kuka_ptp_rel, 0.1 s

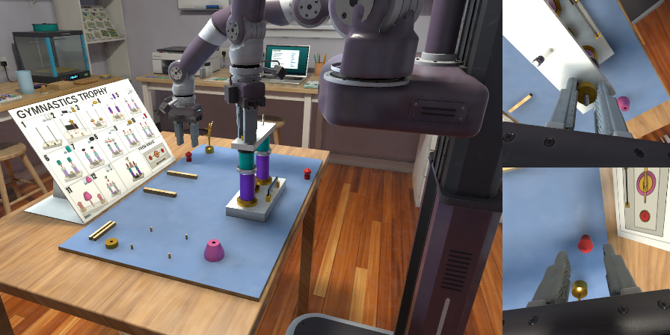R joints 0 92 -10 51 0 47 91, 601 -187 76, 0 0 -100, 100 -1 0, 42. L joints -29 19 36 115 0 10 70, 309 54 208, 0 0 -100, -66 75 0, 25. Torso joints 806. Base. Camera 41 790 471, 30 -86 -40, -94 -33 0

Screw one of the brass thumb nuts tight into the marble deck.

R: PTP_REL {A1 0.00, A2 -0.05, A3 0.02, A4 0.08, A5 0.00, A6 -0.05, A7 0.00}
L: PTP_REL {A1 0.23, A2 -0.08, A3 0.06, A4 0.08, A5 1.25, A6 -0.20, A7 -12.24}
L: GRIP(0.3)
